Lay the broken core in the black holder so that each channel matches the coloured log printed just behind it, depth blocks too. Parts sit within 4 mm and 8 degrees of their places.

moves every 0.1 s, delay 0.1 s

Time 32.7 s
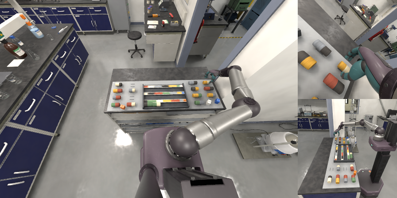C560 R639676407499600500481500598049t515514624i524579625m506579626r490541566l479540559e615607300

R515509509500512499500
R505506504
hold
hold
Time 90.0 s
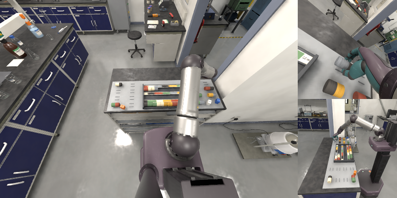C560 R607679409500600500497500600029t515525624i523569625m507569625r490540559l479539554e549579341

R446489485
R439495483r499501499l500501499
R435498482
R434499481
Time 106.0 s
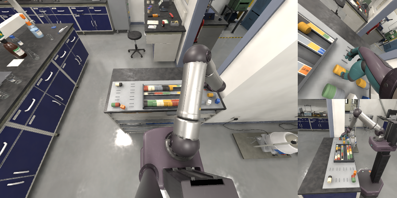C560 R607676374500600500496500600049t515515624i523579625m506579625r490540566l479539559e547564334

R517505494
hold
R502501499
hold
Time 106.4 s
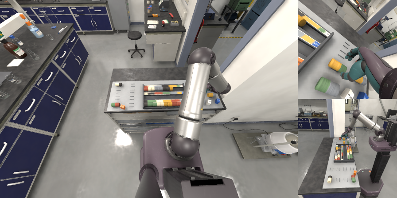C560 R613678372500600500496500600049t515515624i523579625m506579625r490540566l479539559e553567335

hold
hold
hold
R499499499
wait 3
R496502498t500503500i500499500m500499500e496504503
R493505498t501510499i500495499m500495499r500500498l500500499e495504503
R491512498t500504500i500498500m500498500r500500499l500499500
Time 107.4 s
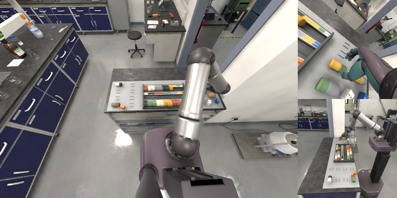C560 R612678372500600500496500600047t515517624i523578625m506579625r490540566l479539559e553568335

R491518498t500510499i500494500m500494499r500500498l500500499
R494522498t499496500i500501500m500500501r500500501l500500501
R497523498499500500500
R500518499
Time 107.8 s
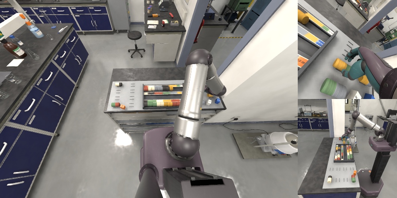C560 R610685372500600500496500600038t515522624i523575625m506575625r490540565l479539559e553570337

R500512499m500501500
hold
hold
hold
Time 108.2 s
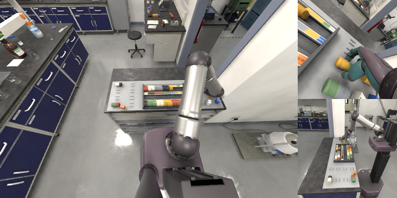C560 R610689372500600499496501600044t514518624i523577625m506576626r490540566l479539560e554574338

Rt501506501i500495501m500493500
Rt501512501i500489501m500487500
Ri500488500
Rt500500499i500493499m500500499
Rt501513496i500494498m500494497r500500499l500500499
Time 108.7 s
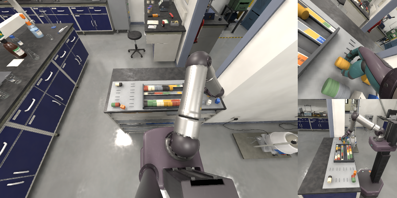C560 R610689372500600499496501600031t515523625i524569626m506569627r490540566l479539560e554574338

Rt502525492i499490497m499489495r500500497l501500497
Rt503534488i498486495m499484494
R499496500i498485495r500500497l501501497
R499488500501500500500i498484495r500500497
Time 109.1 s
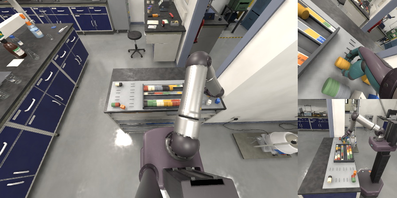C560 R610689372500600499496501600030t515524624i524569626m506569625r490540563l479539557e554574338

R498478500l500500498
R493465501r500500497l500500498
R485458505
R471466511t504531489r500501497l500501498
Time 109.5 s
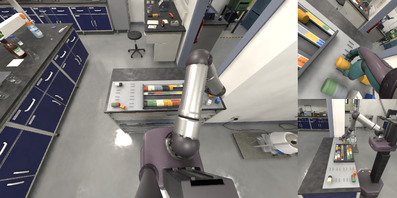C560 R609683372500600500496500600029t515524624i524569625m506569625r490540560l479540555e552569336

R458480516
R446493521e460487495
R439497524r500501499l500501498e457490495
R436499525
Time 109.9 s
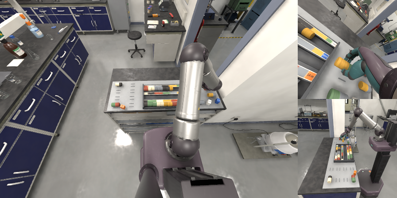C560 R596674377500600500496500600027t515525624i524568625m506568625r490541558l478541553e541561333

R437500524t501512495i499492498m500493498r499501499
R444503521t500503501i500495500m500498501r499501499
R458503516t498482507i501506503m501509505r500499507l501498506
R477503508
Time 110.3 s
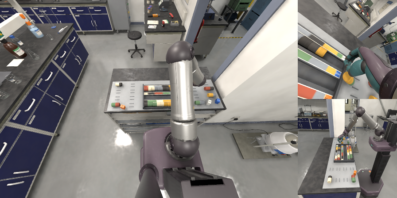C560 R575675386500600500496500600000t517548618i523557623m506553621r490542556l478542551e527558330

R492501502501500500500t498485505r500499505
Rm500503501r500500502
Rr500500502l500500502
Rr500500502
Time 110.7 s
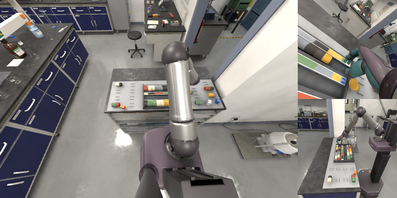C560 R569675388500600500496500600017t515531625i523563625m506563625r490541563l479540557e524558329

Rt500493500i500507500m500507500r500500502l500500502
R500499499500500501500t500485500i500516500m500516500
R501499499500500503500m500514500
R503498499500500508500
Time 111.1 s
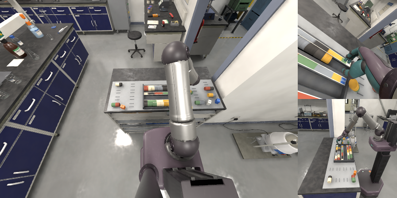C560 R569675388500600501496499600032t515523625i523570626m506571625r490541566l479539559e524558329

R509498498500500513500
R518498496499499518500
R529499493499499522500
R541500489499498525500
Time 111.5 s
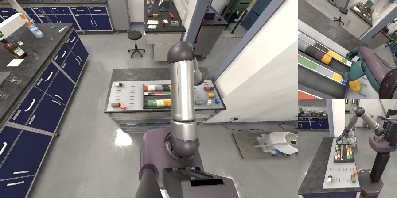C560 R571675388487599500496499600049t515515625i523579625m506579625r490541566l479539559e532559331

R551501486499498526500
R557501485499498527500
R557502485498498525500
R550504486498498522500
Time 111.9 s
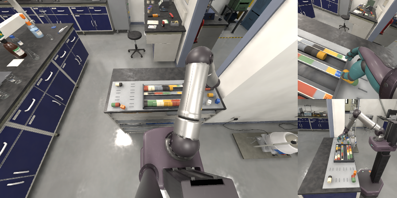C560 R585675384458591498493499600049t515515625i523579625m506579625r490541566l479539559e554568335

R539506489499499517500
R524506493500499511500t494502499
R512505496t492504499
R503504499t492506499
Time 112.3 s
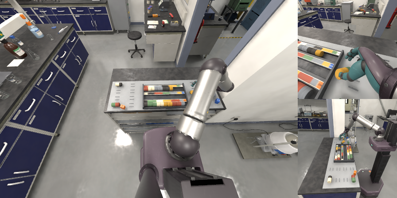C560 R599675381438579495492500600053t520511625i523579625m506579625r490541566l479539559e573580335

R499503500501500500500t491507499
Rt491508499
Rt491509499
Rt491510499
